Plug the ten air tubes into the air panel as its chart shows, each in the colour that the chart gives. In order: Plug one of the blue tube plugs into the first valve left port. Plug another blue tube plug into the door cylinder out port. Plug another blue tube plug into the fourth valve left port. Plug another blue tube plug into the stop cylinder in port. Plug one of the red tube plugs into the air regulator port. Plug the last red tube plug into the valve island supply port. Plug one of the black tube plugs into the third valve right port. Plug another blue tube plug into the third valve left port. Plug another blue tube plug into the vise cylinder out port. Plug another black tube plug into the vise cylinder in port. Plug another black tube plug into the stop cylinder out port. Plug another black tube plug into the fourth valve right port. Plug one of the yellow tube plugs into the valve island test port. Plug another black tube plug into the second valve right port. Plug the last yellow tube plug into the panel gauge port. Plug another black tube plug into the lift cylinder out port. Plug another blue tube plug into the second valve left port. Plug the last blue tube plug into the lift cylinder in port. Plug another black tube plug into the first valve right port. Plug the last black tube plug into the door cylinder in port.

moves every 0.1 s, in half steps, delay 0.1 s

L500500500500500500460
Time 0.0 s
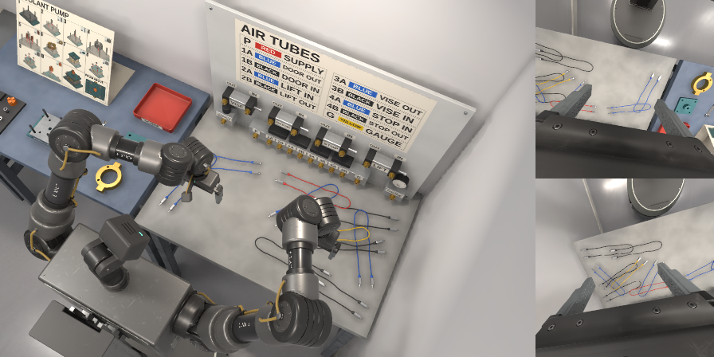C563 R547834368500600500411500547110e531764305 L468837409500600500411500546110e401763410

L502506507498496499460
L506516516496488501460
L513534533493474504460
L521554550488460507460
L528568562482450505462
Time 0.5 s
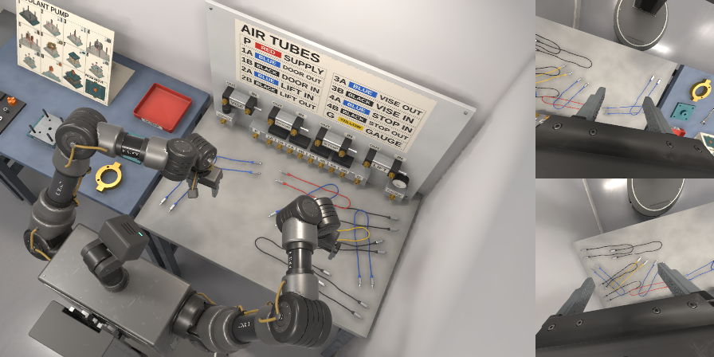C563 R547834368500600500411500546110e531764305 L471844415498600494405500530051e405769416

L532574570480446503500
L531574574481446501500
L531574572482444499500
L530574569482444497500
L529574571481444494500
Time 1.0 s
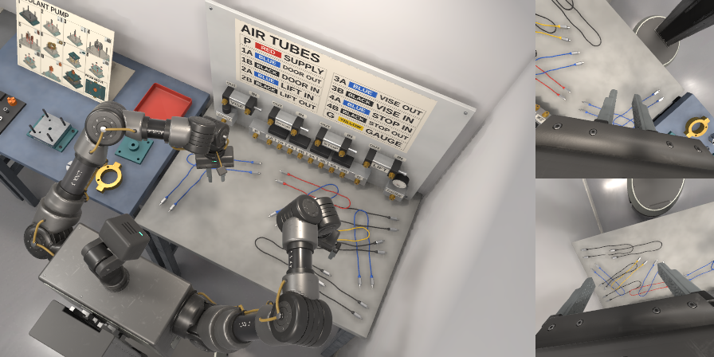C563 R547834368500600500411500546110e531764305 L479863433504597477402500481028e411788436

L529574573481444492500
L531576572482444491500
L532574570484446489500
L534574570485444487500
L533572572487444486500
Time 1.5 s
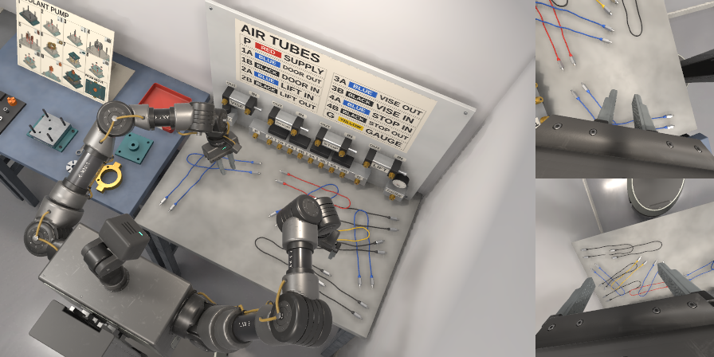C563 R547834368500600500411500546110e531764305 L487883451525591468423499436028e408811452

L532572574488442484500
L532570574489444482500
L532570574491444481500
L533570572494444479500
L530566567495448480500
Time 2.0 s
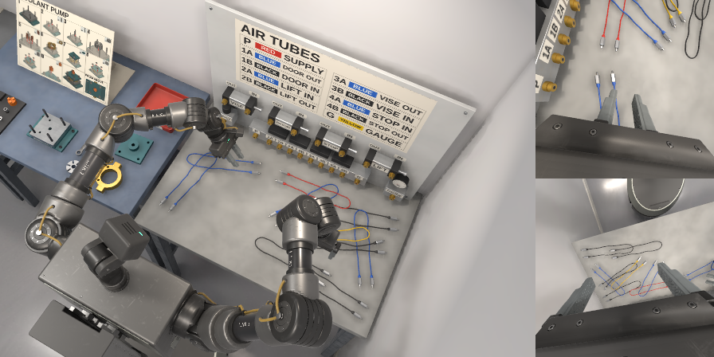C563 R547834368500600500411500546110e531764305 L496903470552583479464499407028e401834461

L525554555499456483500
L520536539500468487500
L515516521500482492500
hold
L502498501
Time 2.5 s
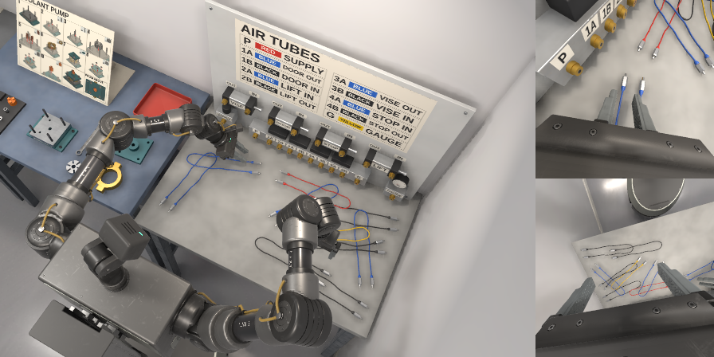C563 R547834368500600500411500546110e531764305 L500912479562578492488500401028e399845463

hold
hold
L506502500
L516510501
L530520498
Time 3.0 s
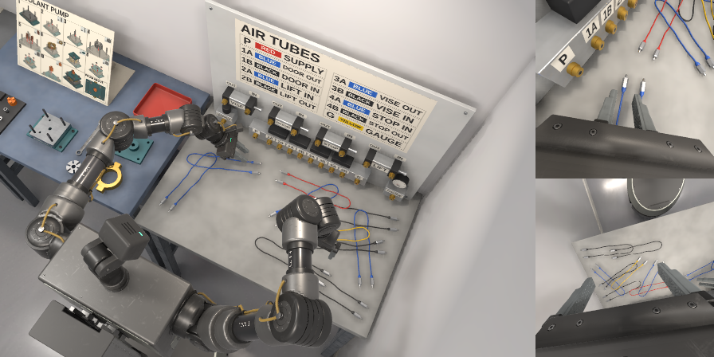C563 R547834368500600500411500546110e531764305 L501913479563578492488500401028e400846462

L543528496
L545532495500502500500
L537534496
L521526500
L508520500
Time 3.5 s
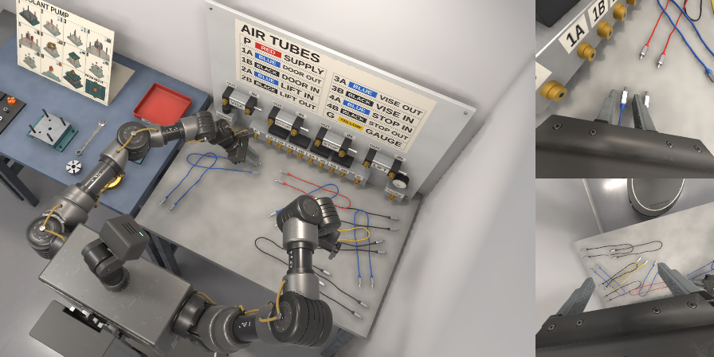C563 R547834368500600500411500546110e531764305 L511920479562578491487500401028e412851456

L502512501
L500504500502500501472
hold
hold
hold
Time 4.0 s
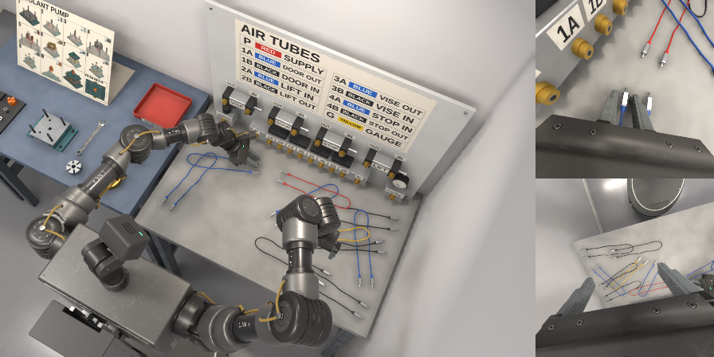C563 R547834368500600500411500546110e531764305 L511922478562578492487500401014e413852455

hold
hold
hold
L496494501
L489484501
L474466503498498499500
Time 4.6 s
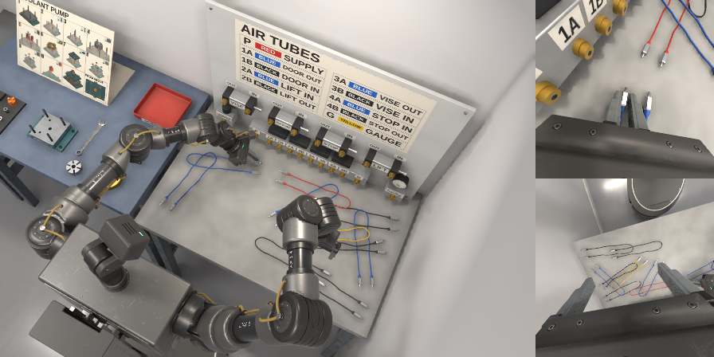C563 R547834368500600500411500546110e531764305 L510921479562578492487501401013e412851456

L460448503498496499500
L456442502498486499500
L464446494496474499500
L482460484494460500500
L502472478494450500500
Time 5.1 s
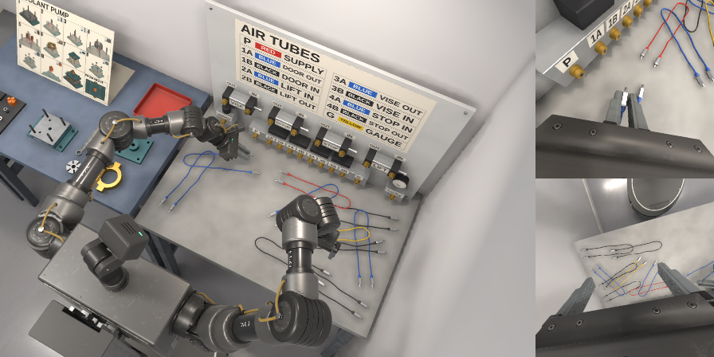C563 R546834368500600500411500546110e531764305 L501908478563577502506498400013e397844463

L516482475494444500500
L523486478494442498500
L525488485492440498500
L527490493493440496500
L528490504495440496500
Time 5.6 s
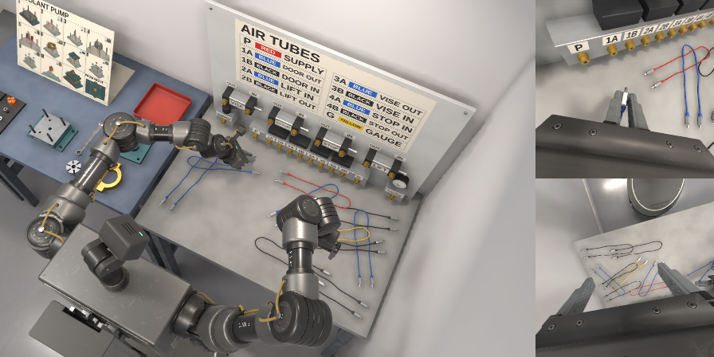C563 R547834368500600500411500546110e531764305 L507904474557577529554491417013e406844460

L528490512495440496500
L525494520495442494500
L524500524497448495500
L523510530499460498500
L521518533499474498500
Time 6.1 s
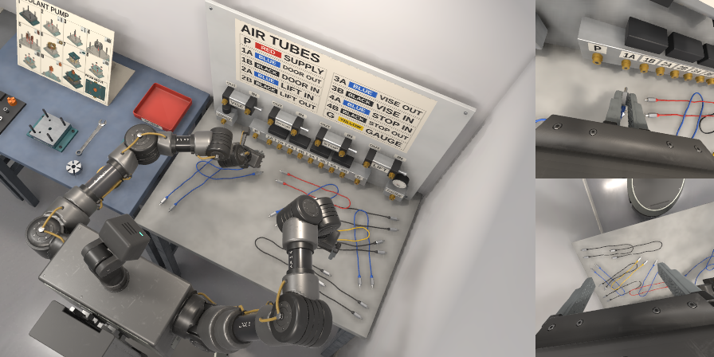C563 R547834368500600500411500546110e531764305 L514903479541577549586486451012e424844448

L516522532501486498500
L511518526
L506512514500500500500
hold
L500500500
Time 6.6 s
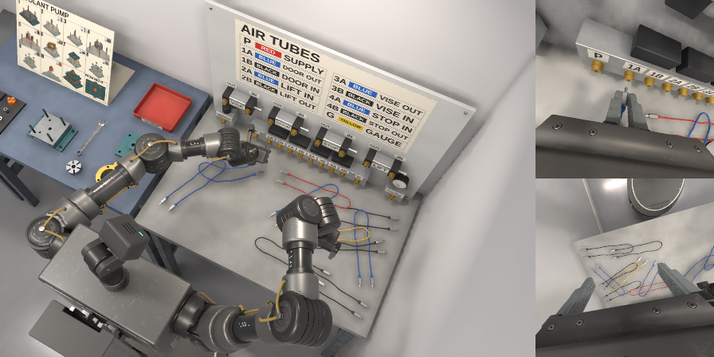C563 R547834368500600500411500546110e531764305 L517907484538577552589485456012e429846444

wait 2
L501500502
L503500505
L506500508
L509500511
L511498514
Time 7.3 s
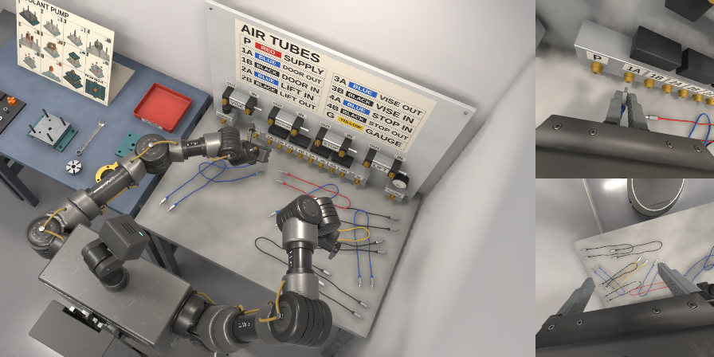C563 R547834368500600500411500546110e531764305 L517907485538577551589485456012e430846443

L509498517
L507498519
L509498517
L509498519
L509498519
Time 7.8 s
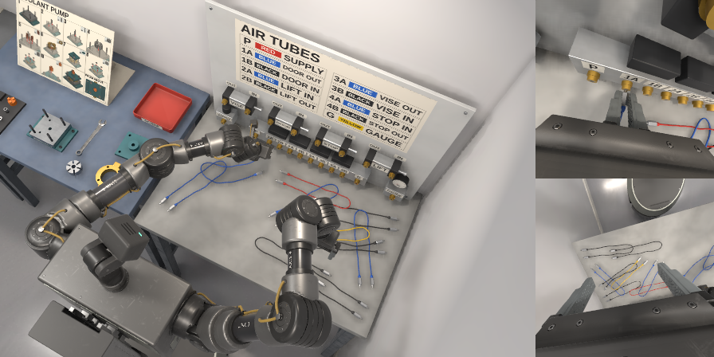C563 R546834368500600500411500546110e531764305 L519907489538578550589485456012e434846439

hold
hold
L504500507
L500500500
L499500498
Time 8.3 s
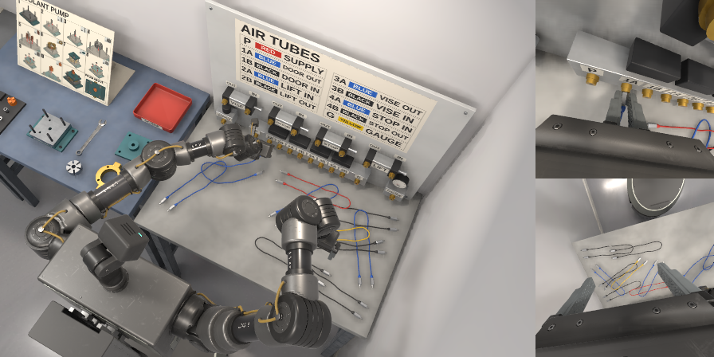C563 R546834368500600500411500546110e531764305 L519907489538577551589485456012e434846439

hold
L499500498
hold
L499500498500500500516
hold
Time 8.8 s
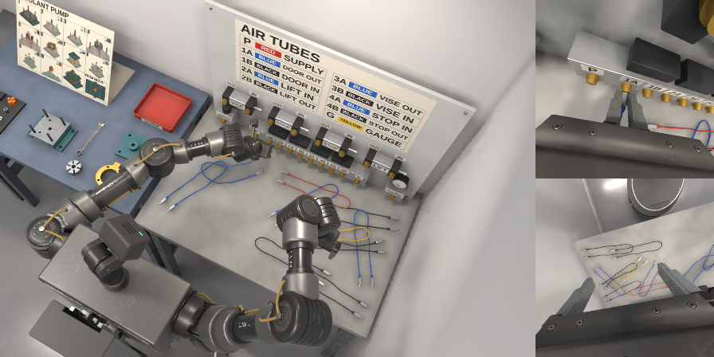C563 R547834368500600500411500547110e531764305 L519907489538577552589485456012e433846440

hold
hold
hold
L497496495
L493488490
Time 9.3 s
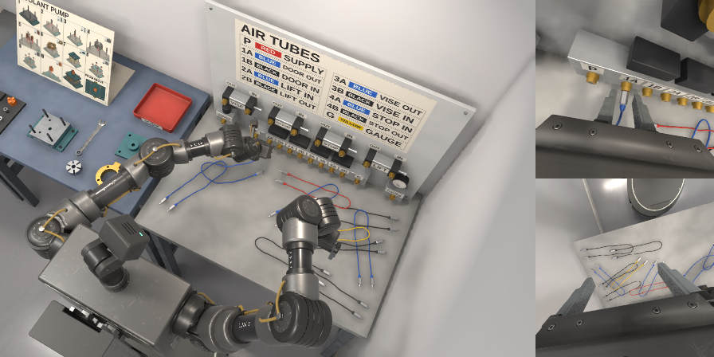C563 R547834368500600500411500546110e531764305 L519907489538577552589485456028e432846441

L485478479500502500500
L476468468499508502500
L472470461501520502500
L471480458503536505500
L470496460502548507500
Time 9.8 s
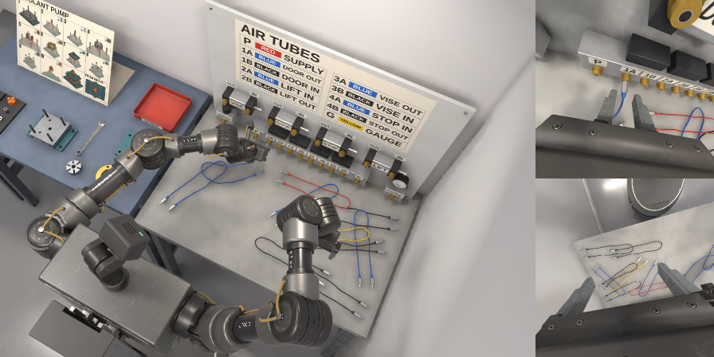C563 R547834368500600500411500546110e531764305 L514901481542577548584486448028e422842450

L469504462502556507500
L470508466505560506500
L467510470505562506500
L466512473505562506500
L467516476505562504500
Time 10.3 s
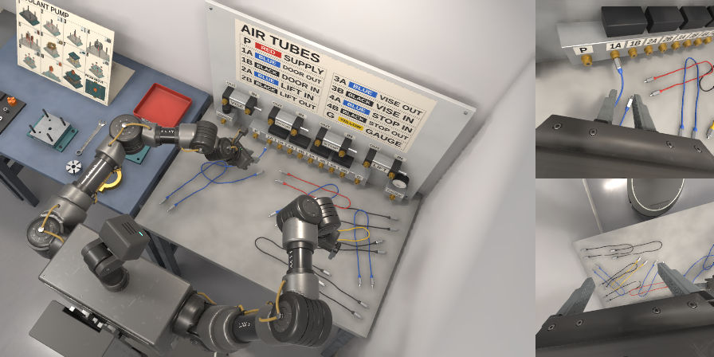C563 R547834368500600500411500546110e531764305 L506902472557578526548494413028e404843461

L471524479505562504500
L476536483506560502500
L486538490506548502500
L494534498504534501500
L499522502502520501500
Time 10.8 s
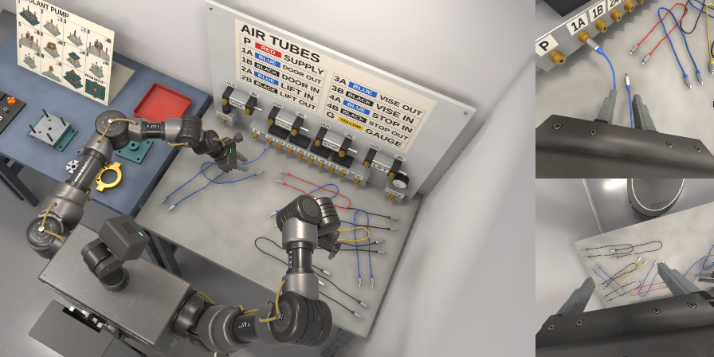C563 R547834368500600500411500546110e531764305 L500909468562579502505499400028e396846464

hold
L500502500
L498500499500500500500
hold
L506504500500492500500
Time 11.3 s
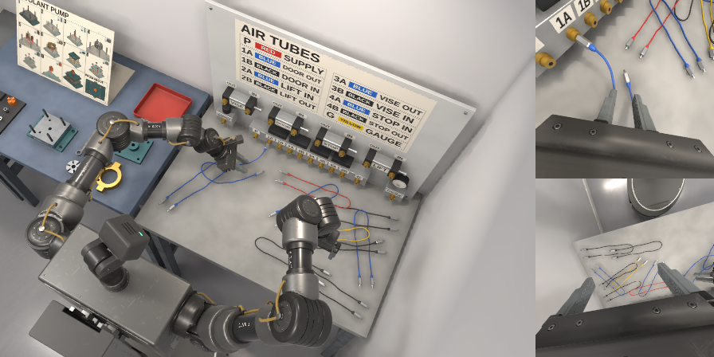C563 R547834368500600500411500546110e531764305 L500912468562579497495500400028e396847464

L519508499500482500500
L535516496500466500500
L549520498500450500500
L551526496500448500500
L543530496500456500500
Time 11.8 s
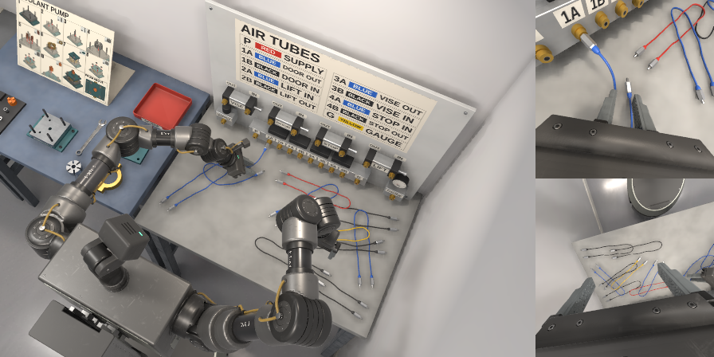C563 R547834368500600500411500546110e531764305 L509917468559579516527500404028e407851459

L527530500502470501500
L511526499
L502516501501496498500
L500508500501500498472
L498504499500500500500
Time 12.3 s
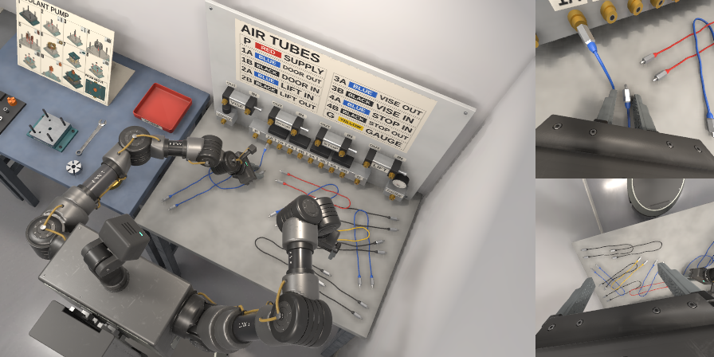C563 R546834368500600500411500546110e531764305 L513921468557578525540500408028e412855455

hold
hold
hold
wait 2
L497500495
L492492493
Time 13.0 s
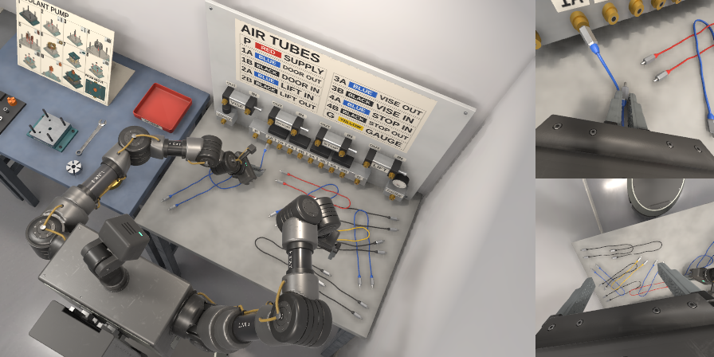C563 R547834368500600500411500546110e531764305 L513921468557578526540501408011e412855456

L481472488
L468448482
L461424478498494499500
L459408476496486499500
L470394475494474498500e498424499
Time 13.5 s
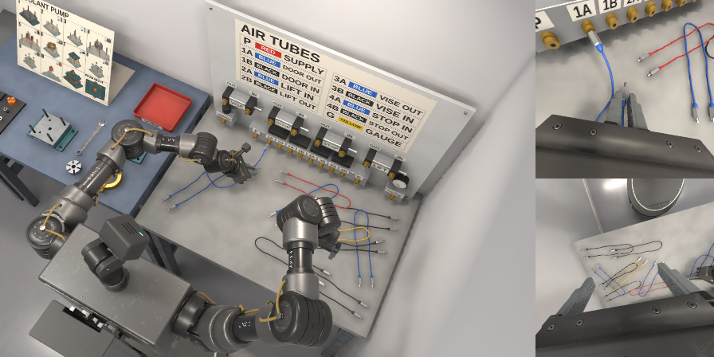C563 R547834368500600500411500547110e531764305 L506909464557578526542499409011e406846460

L483388474492464498500
L497390482492458498500e540404470
L507396496493456496500e541386458
L520408525493456496500e543380446
L534422554493456494500e550414442
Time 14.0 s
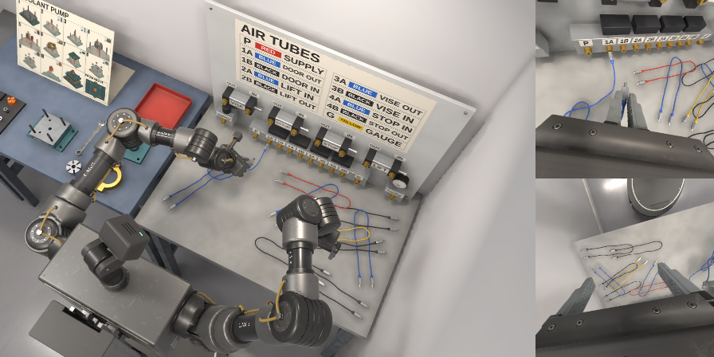C563 R547834368500600500411500547110e531764305 L504882461549578539570492429011e414820452

L543440575496458493500e556458445
L543462581496462493500e559486448
L537482573497472495500e555506456
L531500559499484496500e544522469
L519514541501492498500e530528482
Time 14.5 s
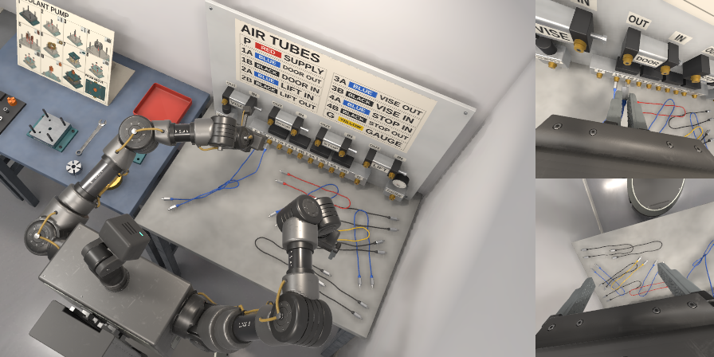C563 R547834368500600500411500546110e531764305 L514871479538579549588485455011e428816439

L511518528
L504512514
hold
hold
hold
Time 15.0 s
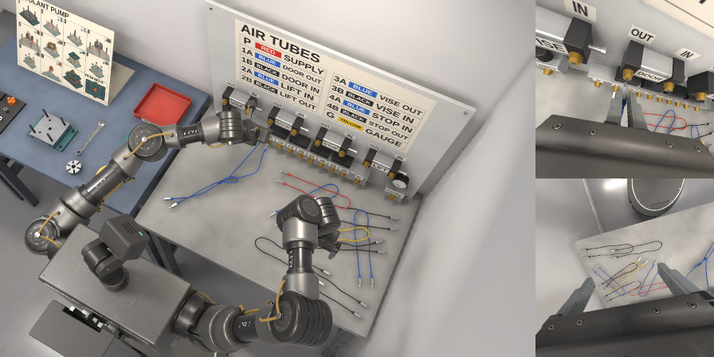C563 R547834368500600500411500546110e531764305 L516873484537578550589485457011e431819438

hold
L498500506
L499500510
L502500513
L506500514
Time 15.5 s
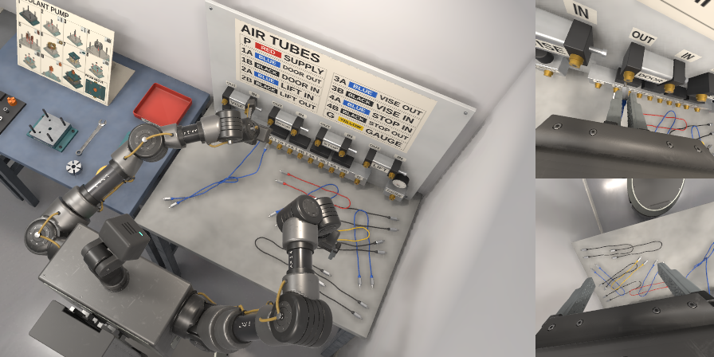C563 R547834368500600500411500546110e531764305 L516873485538578550589485457011e431820438

L508498515
L508498521502500499500
L512500524
L511504526
hold
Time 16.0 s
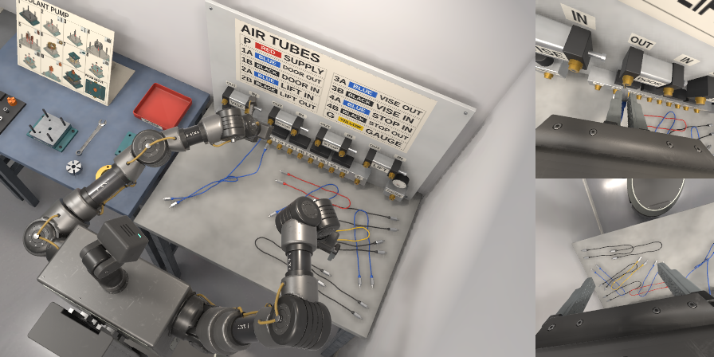C563 R546834367500600500411500546110e531764304 L517873487537579549589486457011e434821434

L509504517
L507504510
L505506506
L503504505
L503504505
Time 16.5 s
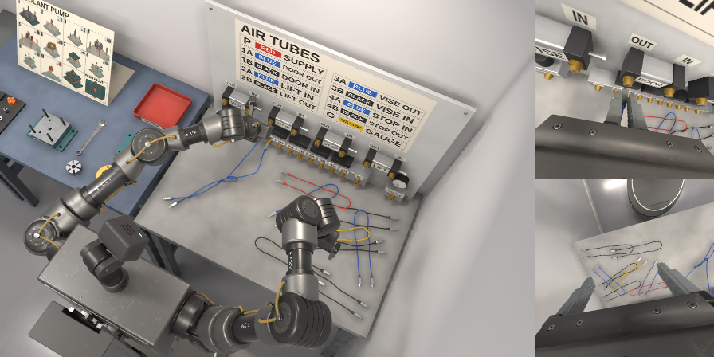C563 R546834368500600500411500546110e531764305 L517873487537578550589485457011e433820436

hold
hold
L501502498
L498502493
L496502493
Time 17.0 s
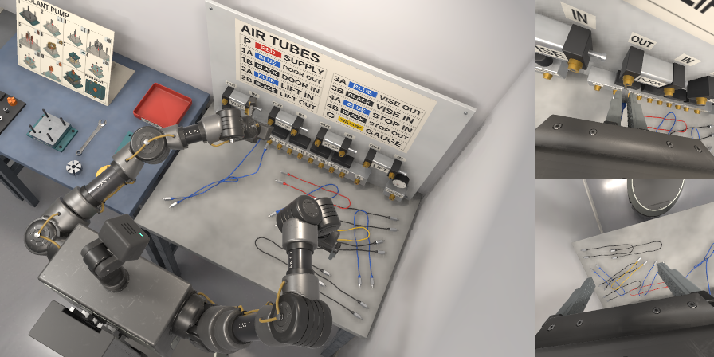C563 R547834368500600500411500547110e531764305 L517873486538578550589485456011e431820437

hold
hold
hold
L502496501507498496500
L502492501515498492500
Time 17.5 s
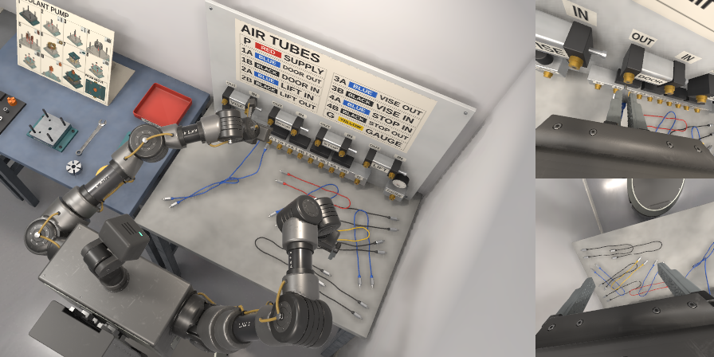C563 R547834368500600500411500547110e531764305 L517873485538577552589485457011e430820438

hold
L499496498505500497500
hold
hold
L503500505
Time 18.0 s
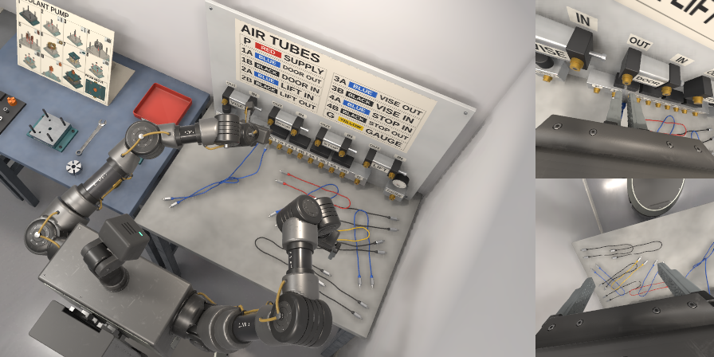C563 R547834368500600500411500546110e531764305 L517872485540572556589485456011e428819440

L505500512
L508502517
L509500519
L509500519
L509500519
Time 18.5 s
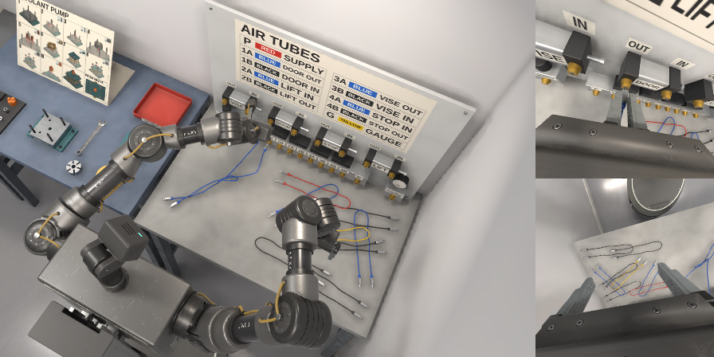C563 R546834367500600500411500546110e531764305 L518872488539574555589485456011e431821438

hold
hold
L503500505
L498500499
L499500498
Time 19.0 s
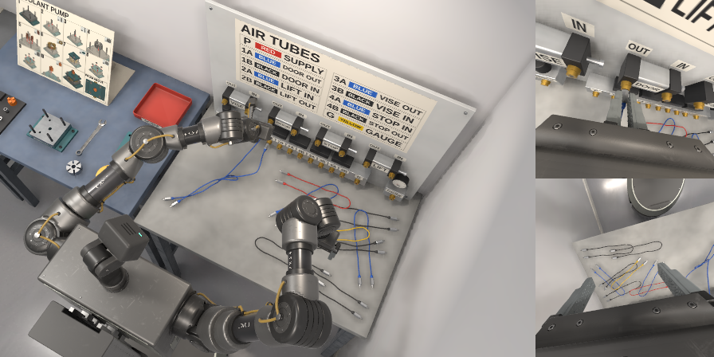C563 R547834368500600500411500546110e531764305 L518872488540573556589485456011e431821438

hold
hold
hold
L499498498500500500517
hold
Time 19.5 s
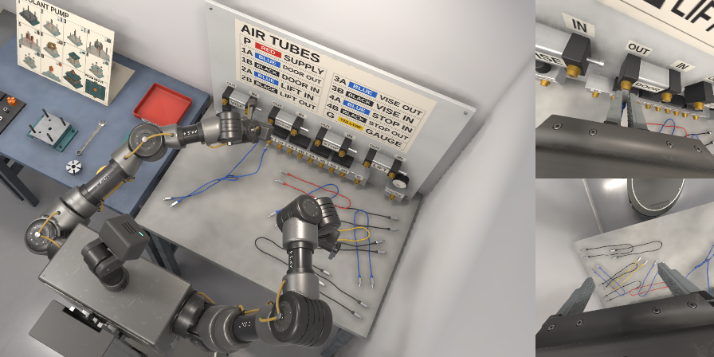C563 R547834368500600500411500546110e531764305 L518872488540572556589485456011e430820439

hold
hold
hold
hold
hold
